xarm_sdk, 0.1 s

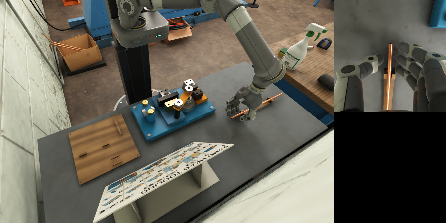R 703 272 36, 0 -11 -99, -100 -1 0, 27, tips 0 -26 176, 30 24 178, 0 24 178, -30 24 178. Base. Camera 967 -287 729, -51 29 -81, 47 88 2
arm.set_servo_cartesian([702.7, 271.6, 35.6, 180.0, -6.3, -89.6])
arm.set_gripper_position(152)
arm.move_thumb(0.0, -26.4, 175.7)
arm.move_index(30.3, 24.3, 178.0)
arm.move_middle(0.0, 24.1, 178.3)
arm.move_ring(-30.3, 24.1, 177.7)
base.move(0.0, 0.0, 0.0)

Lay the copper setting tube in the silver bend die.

arm.set_gripper_position(95)
arm.move_thumb(0.0, -21.9, 175.7)
arm.move_index(30.3, 19.9, 178.0)
arm.move_middle(0.0, 18.3, 178.3)
arm.move_ring(-30.3, 20.6, 177.7)
base.move(-0.1, 0.0, 0.0)
